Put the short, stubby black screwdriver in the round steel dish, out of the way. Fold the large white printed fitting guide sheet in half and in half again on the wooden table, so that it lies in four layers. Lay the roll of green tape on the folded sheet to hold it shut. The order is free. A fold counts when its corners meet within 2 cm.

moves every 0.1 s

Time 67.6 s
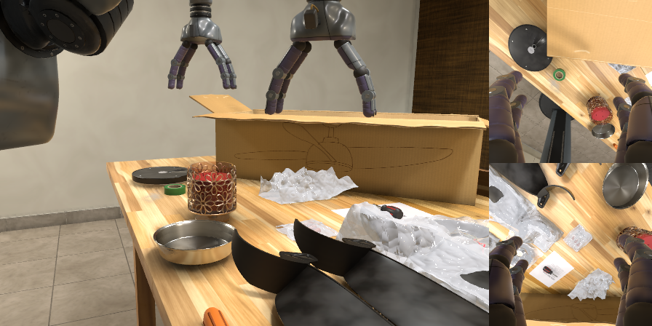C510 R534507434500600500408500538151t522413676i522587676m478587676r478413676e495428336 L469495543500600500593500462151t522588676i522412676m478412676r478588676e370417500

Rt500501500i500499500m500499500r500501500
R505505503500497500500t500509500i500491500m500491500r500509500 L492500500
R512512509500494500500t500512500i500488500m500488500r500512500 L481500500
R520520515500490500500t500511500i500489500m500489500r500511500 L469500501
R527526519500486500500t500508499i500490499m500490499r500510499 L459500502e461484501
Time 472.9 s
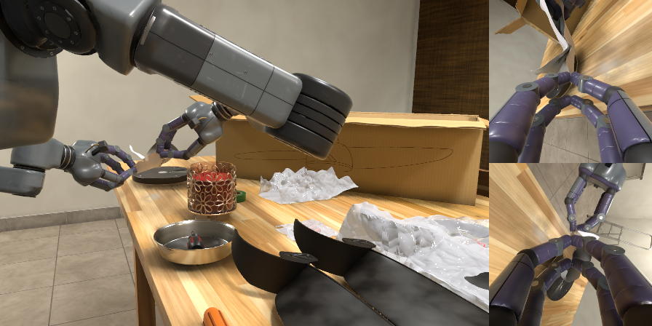C510 R447540518421558522444418515000t522494676i522507677m478509678r478493677e524509401 L417555521553534578528580446000t522506676i522492677m478495677r478508677e276528466

R501499500 L498500499
L498500500
R501499500 L499501500
L499501500
R502499500 L498501500
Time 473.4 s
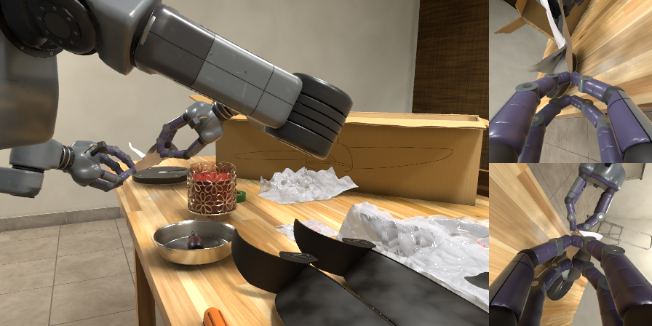C510 R448540518421558522444418515000t522494676i522507677m478509678r478493677e524509401 L417555521553534578528580446000t522506676i522492677m478495677r478508677e276528466

hold
L498501499
R502499501
L498501500
R502499500 L498501500
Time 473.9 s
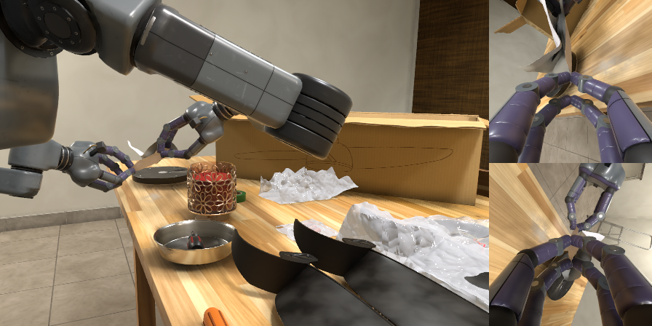C510 R448539519421558521444418515000t522494676i522507677m478509678r478493677e524509401 L416556521553534578528579446000t522506676i522492677m478495677r478508677e275527466

R502499500 L497501500
R503498500 L497501499
L497502499500500501500
hold
R500500500 L500500500500500500500
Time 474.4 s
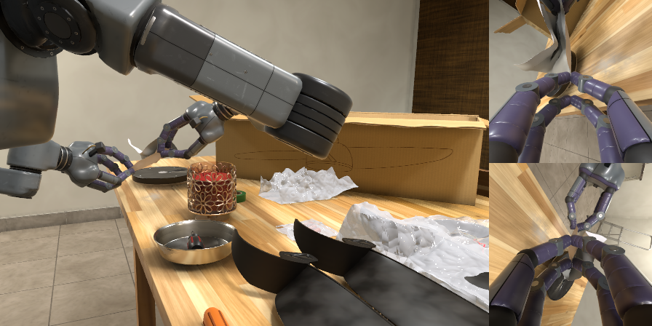C510 R448539519421558521444418515000t522494676i522507677m478509678r478493677e524509401 L416556521553534578528580446000t522506676i522492677m478495677r478508677e275527466

hold
hold
hold
hold
hold
L500500500
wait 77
Rt500525486i500464478m500461476r500536477 Lt500475486i500537478m500536477r500464478
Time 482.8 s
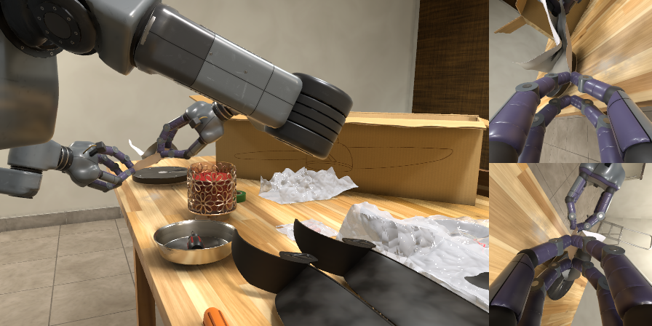C510 R448539519421558522444418515000t522494676i522507677m478509678r478493677e524509401 L416556521553534578528579446000t522506676i522492677m478495677r478508677e275527466

Rt500526485i500462476m500459474r500538475 L499501500t500474485i500538476m500538475r500463477
R501499500r500539475
R502499500m500459474 L498501500
hold
L498501500500500501500
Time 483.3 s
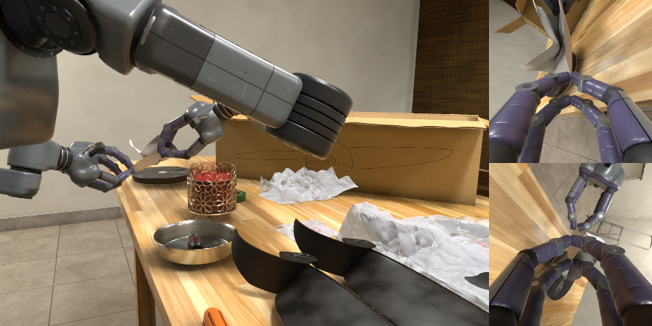C510 R448539518421558521444418515000t522495676i522507677m478508678r478494677e524509401 L416556521553534578528579446000t522506676i522492677m478495677r478507677e275527466

R502498501
R503498501 L498501499
L497501499
R503498500
hold
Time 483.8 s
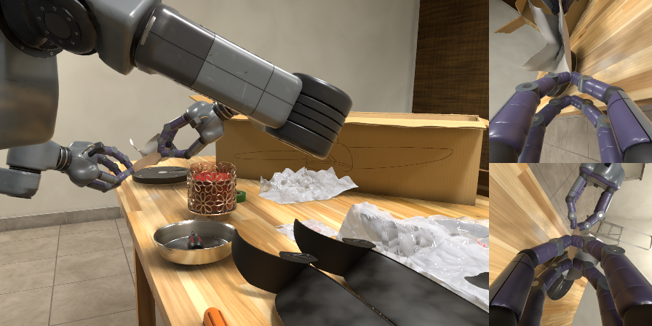C510 R448539519421558521444418515000t522495676i522507677m478508678r478494677e524509401 L415556521553534577527580446000t523506676i522492677m478495677r478507677e274526466

L498502500
R504498500 L497502500
hold
R504498501
L497502500t499474485
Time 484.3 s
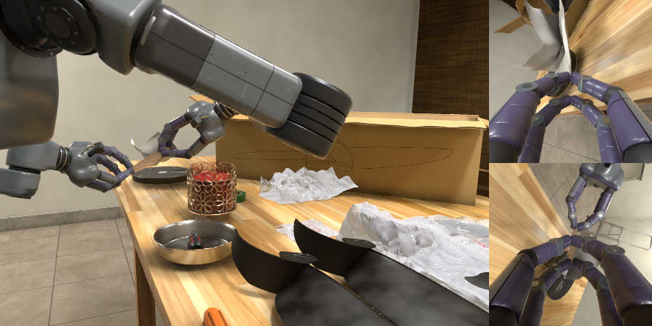C510 R448539519421558521444418515000t522495676i522507677m478508678r478494677e524509401 L415556521553534577528580446000t523506676i522492677m478495677r478507677e274526466

hold
hold
L497502499
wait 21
R505497501
hold
hold
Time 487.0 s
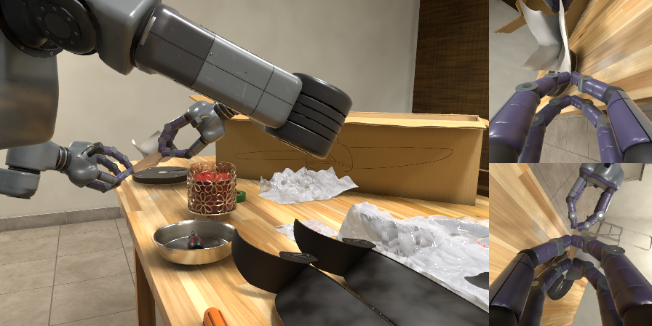C510 R448539519421558521444418515000t522495676i522507677m478508678r478494677e524509402 L415556521553534577528580446000t523506676i522492677m478495677r478507677e274526466

L496503500
hold
R505497501
hold
R506497501 L496503499
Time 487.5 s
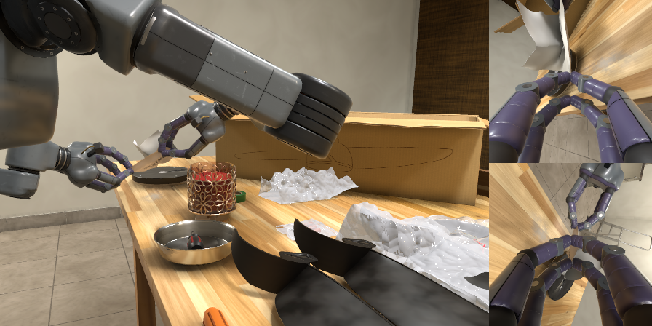C510 R449539519421558520444418515000t522495676i522507677m478508678r478494677e524509402 L415556521554534577528580446000t523506676i522492677m478495677r478507677e274525466

hold
hold
hold
hold
hold
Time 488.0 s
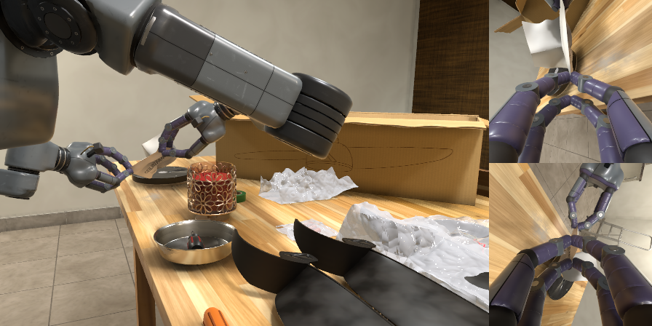C510 R449539519421558521444418515000t522495676i522507677m478508678r478494677e524509402 L415556521553534577528580446000t523506676i522492677m478495677r478507677e273525466

hold
R505497501
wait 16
L496503499
R506497501
hold
R506496501 L496503500
hold
hold
L495503499
R507496502
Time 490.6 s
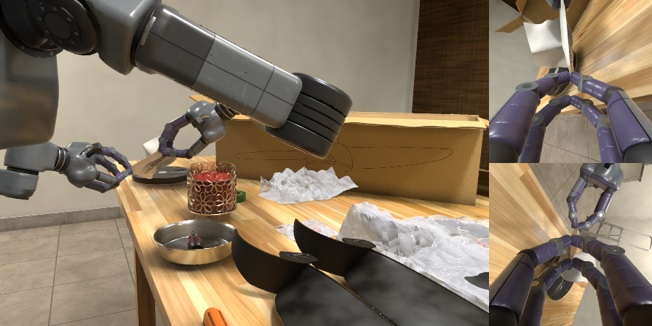C510 R449539518421558520444418515000t522495676i522507677m478509678r478494677e524509402 L414556521554534577528580446000t523506676i522492677m478495677r478507677e273525465

R507496502501502500500
L495504500
R507496501
L495504499
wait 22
L496504500
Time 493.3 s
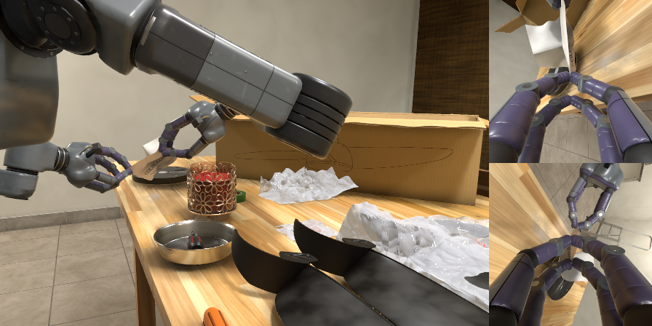C510 R449539518421557520445418515000t522495676i522507677m478509678r478494677e524509402 L414556521554534577528580446000t523506676i522492677m478495677r478507677e273525465

R506496502 L497503500
R505497501 L498502500
R504497501 L498502499
R503498501 L499502499
R502498501 L499501500
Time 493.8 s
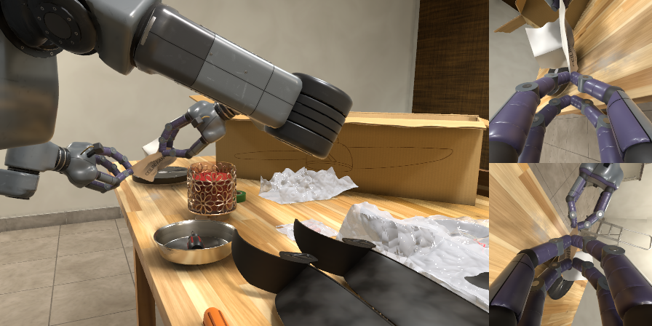C510 R449539519421557521445418515000t522495676i522507677m478509678r478494677e524509401 L415556521553534577528580446000t523506676i522492677m478495677r478507677e274526465

R502499500 L499501500
R501499500 L500500500
R501499500
hold
hold
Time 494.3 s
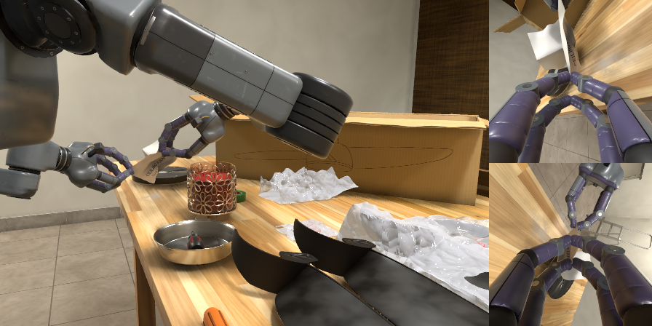C510 R449539519421557522445418516000t522495676i522507677m478509678r478494677e524509401 L415556521553534577527580446000t523506676i522492677m478495677r478507677e274526465

hold
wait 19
L500500500
R500500500 L501500500
L501500500
L501499500
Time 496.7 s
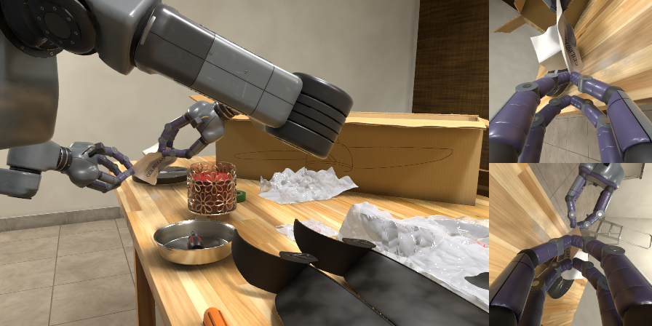C510 R449539519421557522445418516000t522495676i522507677m478508678r478494677e524509401 L415556521553534578527580446000t523506676i522492677m478495677r478507677e274526465

hold
hold
hold
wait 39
Rr500538476
Rt500520488i500469481m500466479r500531481
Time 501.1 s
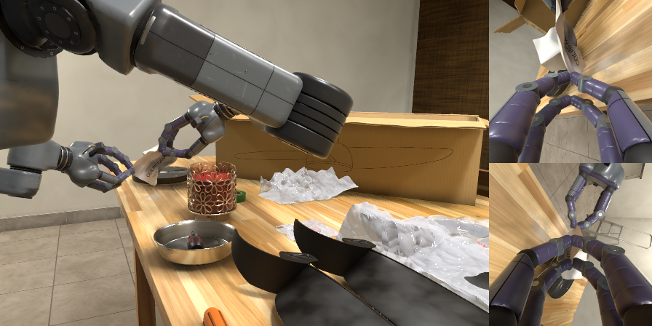C510 R449539519421557522445418516000t522495676i522507677m478508678r478494677e524509401 L416556521553534578527580446000t523506676i522492677m478495677r478507677e275527465

Rt500505495i500488492m500486491r500511492
Rt500492499i500505498m500503497r500494498
Rt500490500i500508500m500507498r500491499
Ri500508501m500508499r500490500
Rr500493501
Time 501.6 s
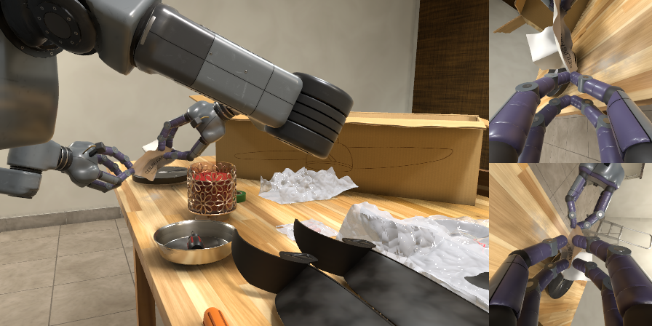C510 R449539519421557522445418516009t522485676i522513676m478514676r478486675e524509401 L416556521553534578527580446000t523506676i522492677m478495677r478507677e275527465

Rm500502500r500498500
hold
Rr500501500
Rt500499500i500501500m500501500r500500501
R498500498m500501500
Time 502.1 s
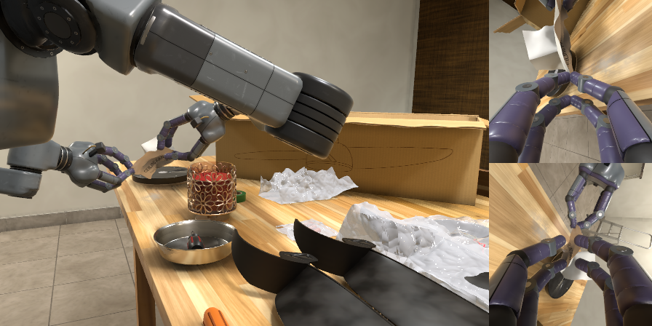C510 R449539519421557522445418516012t522484676i522515676m478516676r478484676e524509401 L416556521553534578527580446000t523506676i522492677m478495677r478507677e275527465

R496501496t500497500i500503500m500502500r500498500
R496502495t500498500m500502500
R496502495t500498500i500503500m500502500r500497500
R496502497t500498500i500503500m500503500r500497500
R496502498
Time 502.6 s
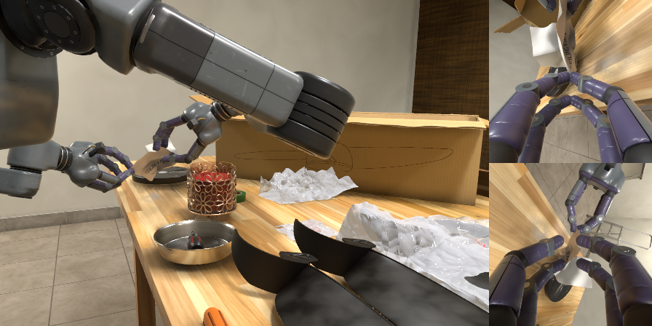C510 R447540517421557522445418515019t522481676i522519676m478519676r478481676e524509399 L416556521553534578527580446000t523506676i522492677m478495677r478507677e275527465

hold
hold
hold
hold
hold
R499500499499500500500
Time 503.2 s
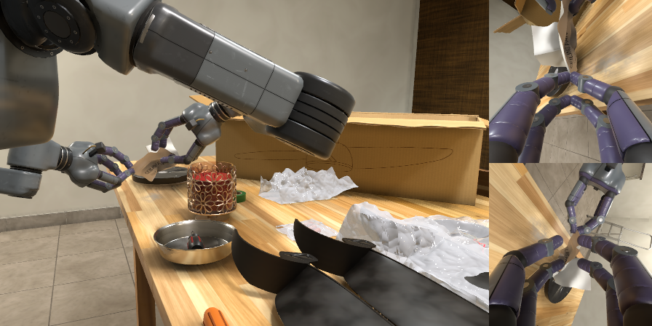C510 R446540516421557522445418516021t522480676i522520676m478521676r478480676e524509399 L416556521553534578527580446000t523506676i522492677m478495677r478507677e275527465

R498498499495504502500
R496496498490508503500
R495495497488509503500
R495495496488509504500
R495495497488509504500
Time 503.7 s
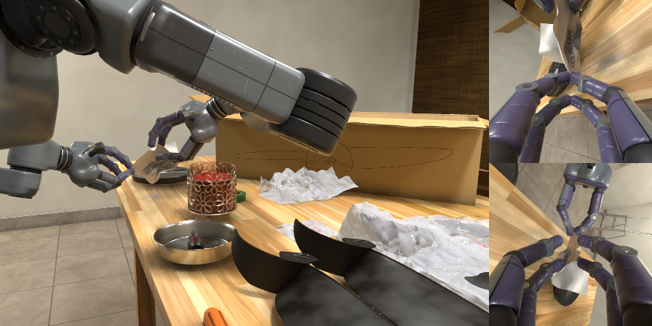C510 R444539515421557522452420537021t522480676i522520676m478521676r478480676e525507398 L416556521553534578527580446000t523506676i522492677m478495677r478507677e275527465

R495495497488509504500
R495495497488509504500
R496496497488508503500
R497497498493505502500
hold
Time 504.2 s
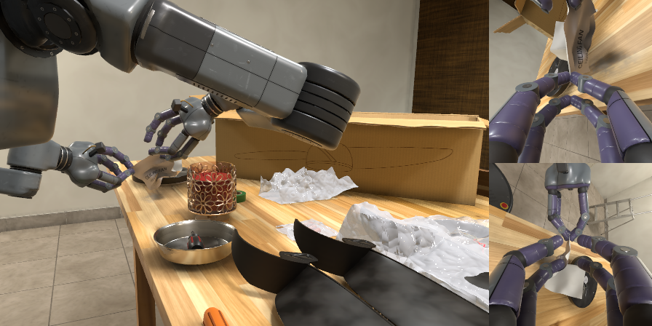C510 R442536514421557523464427559021t522480676i522520676m478521676r478480676e526505398 L416556521553534578527580446000t523506676i522492677m478495677r478507677e275527465

hold
hold
hold
hold
hold
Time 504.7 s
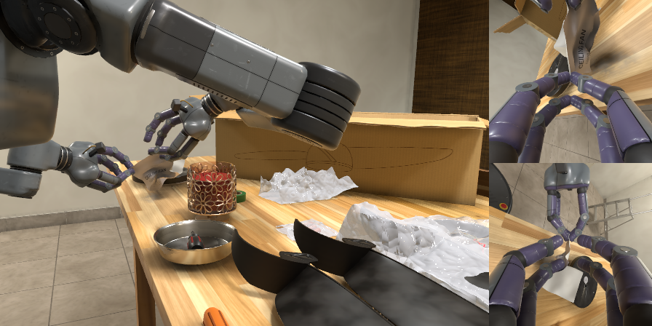C510 R442536514421557523464427559021t522480676i522520676m478521676r478480676e526505398 L416556521553534578527580446000t523506676i522492677m478495677r478507677e275527465

hold
hold
R500500500499500500500
R501501502494504501500
R501502504490507503500
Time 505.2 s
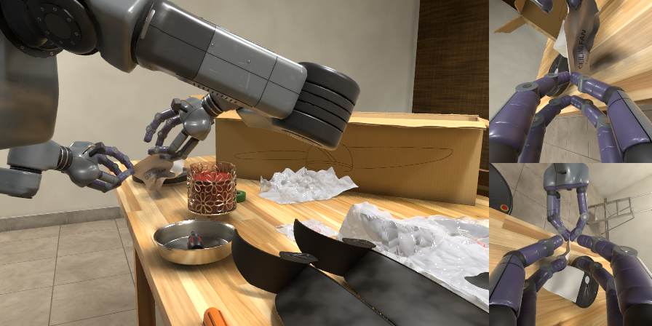C510 R442537514421557522466430562021t522480676i522520676m478521676r478480676e526505398 L416556521553534578527580446000t523506676i522492677m478495677r478507677e275527465

R501502504488509504500
R501501504488509503500
R501501503493505502500
hold
hold
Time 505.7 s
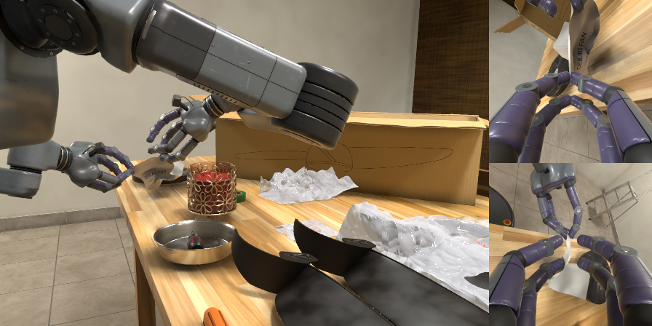C510 R442537516421557522477439576021t522480676i522520676m478521676r478480676e525505400 L416556521553534578527580446000t523506676i522492677m478495677r478507677e275527465

hold
hold
hold
hold
hold
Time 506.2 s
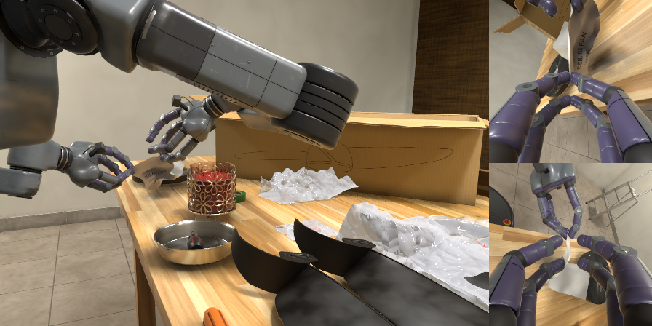C510 R442537516421557522477439576021t522480676i522520676m478521676r478480676e525505400 L416556521553534578527580446000t523506676i522492677m478495677r478507677e275527465

R501501499t500501499i500497499m500498499r500502499
R501502498t500506498i500490497m500491497r500510497
R501502498t500504500i500495500m500496500r500505500
R501502498i500497501
R501502498t500502502i500498502m500499502r500502502
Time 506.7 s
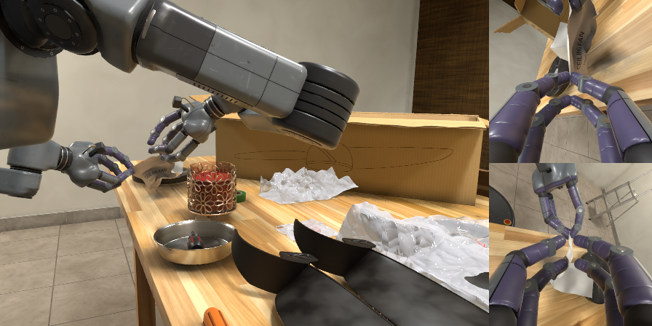C510 R443538515421557522477439576011t522484675i522515676m478516675r478485675e526505399 L416556521553534578527580446000t523506676i522492677m478495677r478507677e275527465

R501503498t500503501i500496501m500497501r500504501
R501503499t500504500i500494500m500496500r500505500
R501502499t500506500i500494500m500495500r500506500
R500501499t500505500i500494500m500495500r500506500
Rt500505500i500494500m500495500r500506500
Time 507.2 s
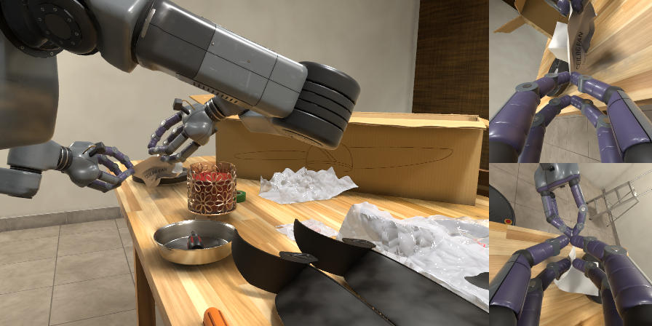C510 R443539514421557522477439576000t522490676i522508677m478511676r478491676e526505398 L416556521553534578527580446000t523506676i522492677m478495677r478507677e275527465

Rt500506500i500494499m500495500r500506499
Rt500506499i500494499m500493499r500506499
Rt500507499
Rt500506497i500491496m500492497r500508496
Rt500514493i500479490m500481491r500520490
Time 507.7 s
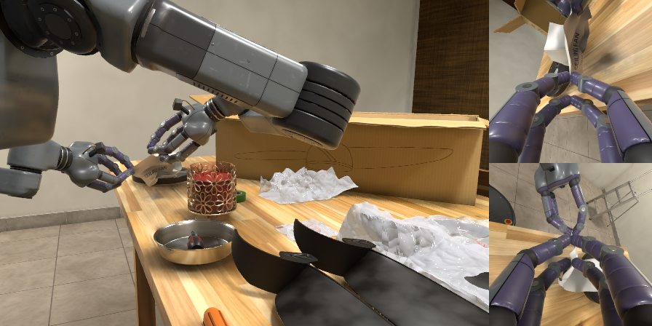C510 R443539514421557522477439576000t522493678i522508678m478510678r478492678e526505398 L416556521553534578527580446000t523506676i522492677m478495677r478507677e275527465

Rt500522488i500467481m500469483r500532482
Rt500528484i500460474m500461476r500540475
Ri500460474
Rr500540475
hold
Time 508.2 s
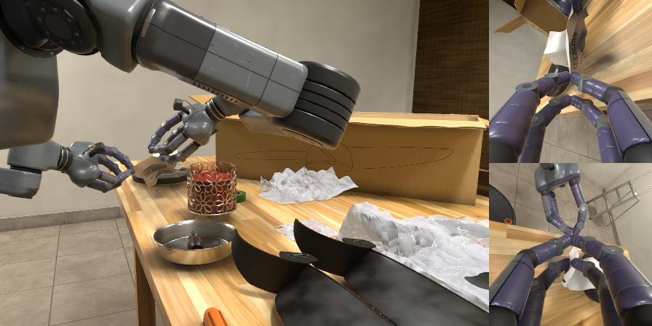C510 R443539514421557523477439576000t522494676i522507678m478510677r478492678e526505398 L416556521553534578527580446000t523506676i522492677m478495677r478507677e275527465

hold
Rr500541474
hold
hold
hold
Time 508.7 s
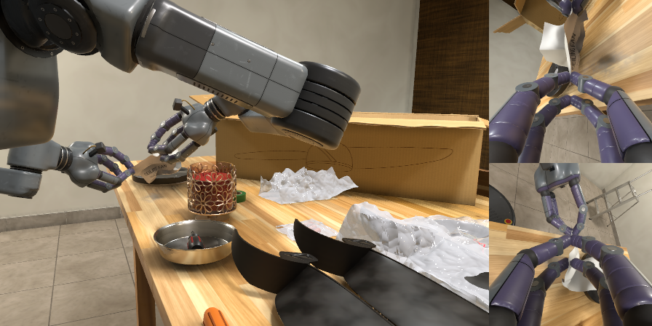C510 R443539514421557522477439576000t522494676i522507678m478509677r478492678e526505398 L416556521553534578527580446000t523506676i522492677m478495677r478507677e275527465

hold
hold
hold
hold
hold
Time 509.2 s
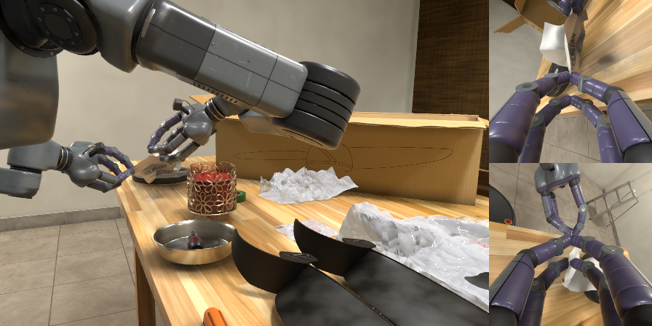C510 R443539514421557522477439576000t522494676i522507678m478509677r478492678e526505398 L416556521553534578527580446000t523506676i522492677m478495677r478507677e275527465

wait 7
R501499500
R502499500
R503499499
R502499499
R502499500 L499500500
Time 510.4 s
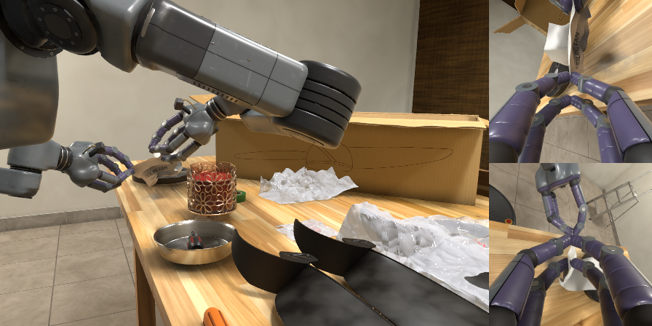C510 R444539514421557522477439576000t522494676i522507678m478509677r478492678e526505397 L416556521553534577527580446000t523506676i522492677m478495677r478507677e275527465

R503498500
R503498500
R504498500 L498501500
R504498500
R504498500 L498502501
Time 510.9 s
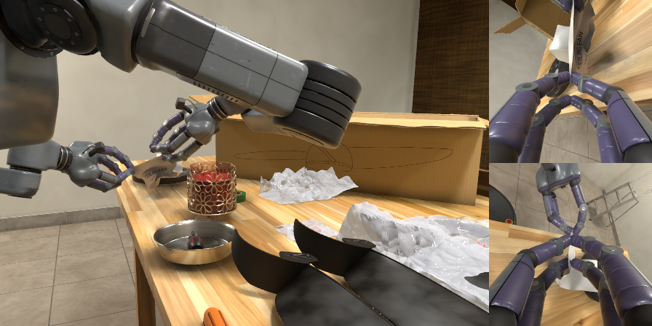C510 R445539514421557522477439576000t522494676i522507678m478509677r478492678e526505397 L416556521553534577527580446000t523506676i522492677m478495677r478507677e274527465

R505497500
hold
R504498500
hold
hold
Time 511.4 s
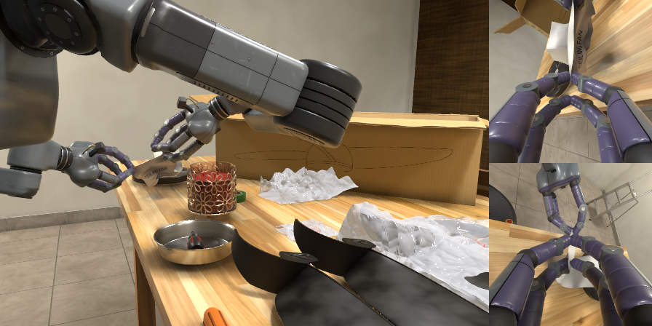C510 R445538514420557522477439576000t522494676i522507678m478508677r478491679e526504397 L416556521553534577527580446000t523506676i522492677m478495677r478507677e275527465

hold
hold
hold
hold
hold
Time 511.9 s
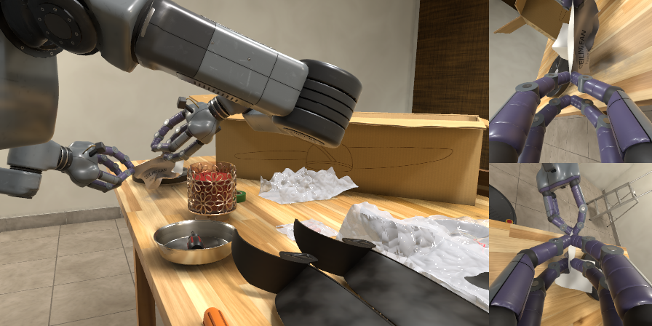C510 R445538514420557522477439576000t522494676i522507678m478508677r478491679e526504397 L416556521553534577527580446000t523506676i522492677m478495677r478507677e275527465

hold
hold
hold
hold
hold
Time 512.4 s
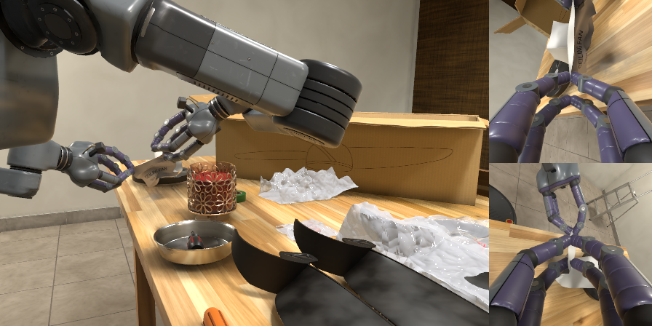C510 R445538514420557522477439576000t522494676i522507678m478508677r478491679e526504397 L416556521553534577527580446000t523506676i522492677m478495677r478507677e275527465

hold
hold
hold
R504498500 L497502500
hold
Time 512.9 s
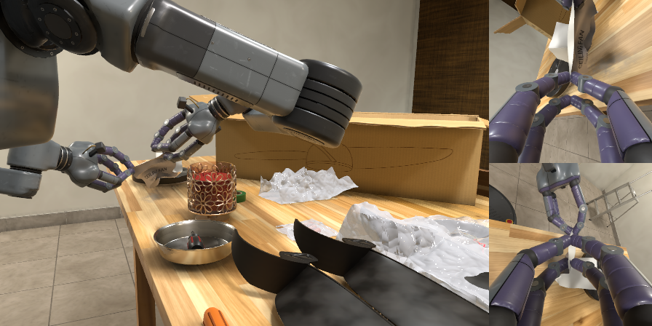C510 R446538514420557522477439576000t522494676i522507678m478508677r478491679e526504397 L416556521553534577527580446000t523506676i522492677m478495677r478507677e274527465

R505498500 L497502501
hold
R505498500 L496502501
R505497499
hold
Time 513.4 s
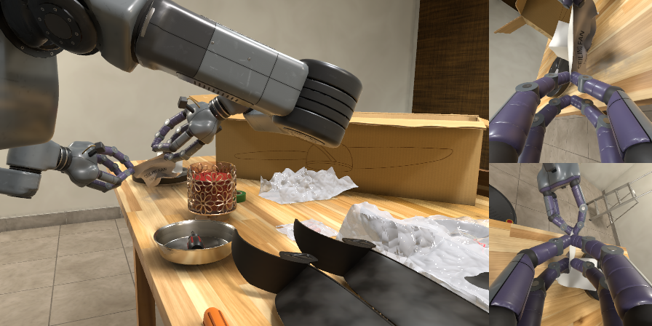C510 R446538514420557522477439576000t522494676i522507678m478508677r478492678e526504397 L416556521554534577527580446000t523506676i522492677m478495677r478507677e274526465

R505497500
R505498500
R504498500
hold
hold
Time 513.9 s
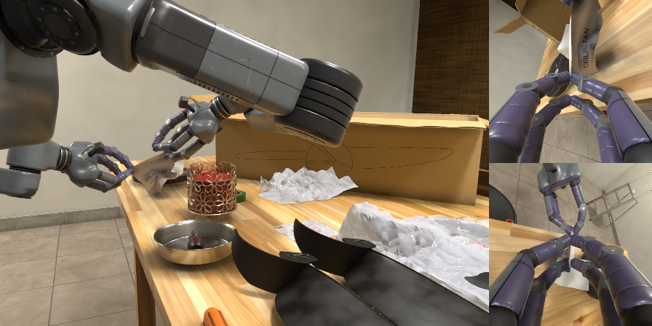C510 R446538513420556522477439576000t522494676i522507678m478508677r478493678e526504397 L415556521554534577527580446000t523506676i522492677m478495677r478507677e274526465

R504498500
R505498500
L496503501
R505498500
R506497500
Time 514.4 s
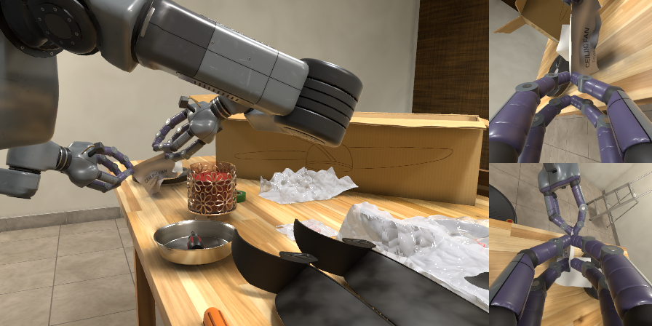C510 R446538513420556521477439576000t522494676i522507678m478508677r478493678e526504397 L415556521554534577527580446000t523506676i522492677m478495677r478507677e274526465

hold
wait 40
R506498500
R507497500
L495503501
R507497500
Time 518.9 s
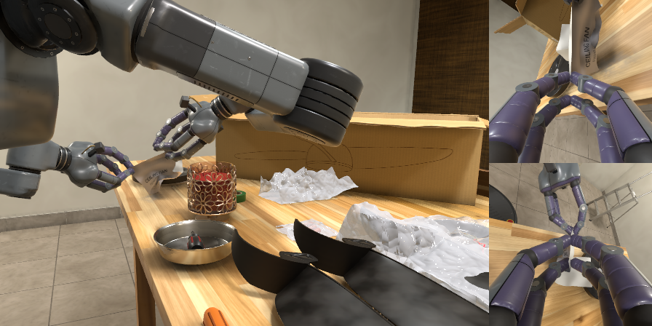C510 R447538513420556521477439576000t522494676i522507678m478508677r478493678e526504397 L415556521554534577527580446000t523506676i522492677m478495677r478507677e274526465

R507497500
R508496500
hold
hold
hold
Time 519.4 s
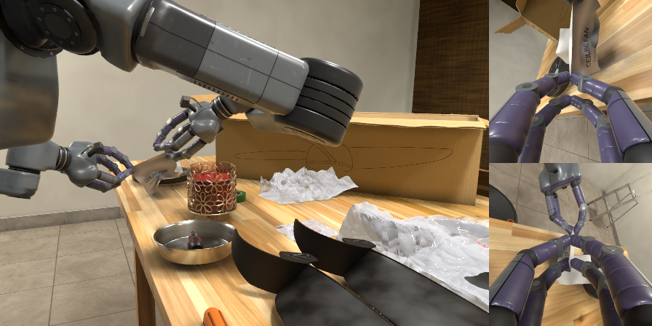C510 R447538513420556521477439576000t522494676i522507678m478508677r478493678e526504396 L415556521554534577527580446000t523506676i522492677m478495677r478507677e274526465

hold
hold
R507499501
R505499502r500541473 L497503501
R505500500m500466479 L498502501
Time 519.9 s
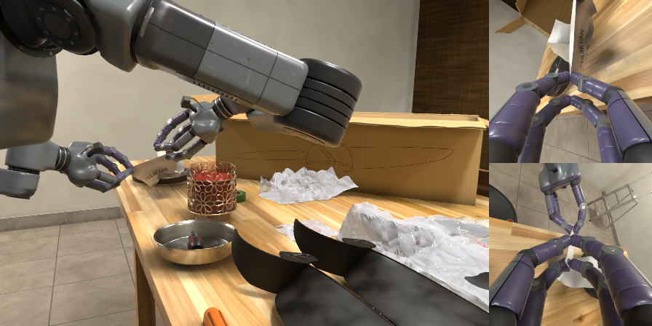C510 R447537514420555521477438575000t522494676i522507678m478505675r478491679e526504397 L415556521554534577527580446000t523506676i522492677m478495677r478507677e274526465

R504501499 L498502500
Rm500469481 L499502500
R502499501 L499501501
R501499500 L499500501
R501500500m500472483
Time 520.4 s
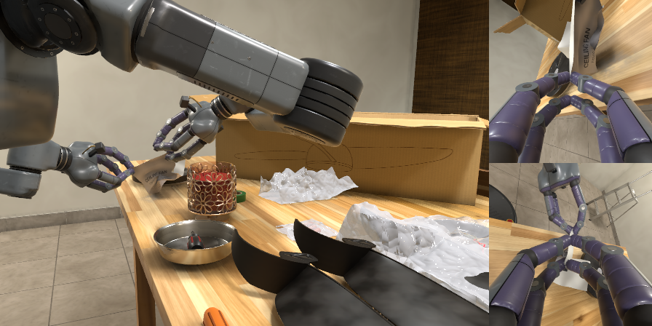C510 R447538514420556522477439576000t522494676i522507678m478501672r478489680e526504396 L415556521553534577527580446000t523506676i522492677m478495677r478507677e274526465

L500500500
hold
L499501500
hold
hold
